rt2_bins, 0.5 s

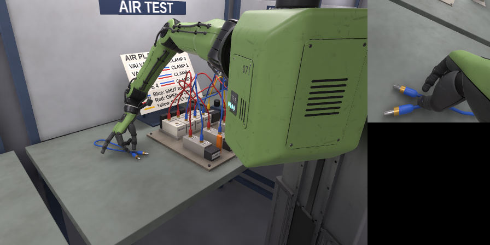R 328 -525 879, -21 13 -97, 87 49 -12, 0, tips 20 36 125, 21 62 126, 6 33 91, -18 144 97. Base. Camera 300 370 1361, -19 -90 -39, -98 20 0

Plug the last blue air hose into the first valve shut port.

0 128 130 126 127 128 128 254 128 128 128 128 128 128 128 128 128 128 128 128 128 128 128
